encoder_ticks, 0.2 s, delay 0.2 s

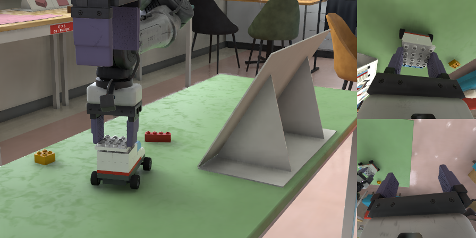R joints 27 60 -17 123 73 -114 41, 401 -381 1043, 0 0 -100, 0 -100 0, 94. L joints 48 19 -98 114 45 -87 9, 282 -1 799, 0 -2 -100, -100 0 0, 57. Torso joints 392. Base. Camera 602 -986 1151, -19 94 -29, 98 20 2
2355,2736,1849,3448,2884,750,2513,94,2595,2263,937,3345,2561,1053,2147,57,392,0,0,2048

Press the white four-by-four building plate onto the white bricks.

2355,2736,1849,3448,2884,751,2513,94,2601,2267,942,3362,2567,1043,2152,46,392,0,0,2048
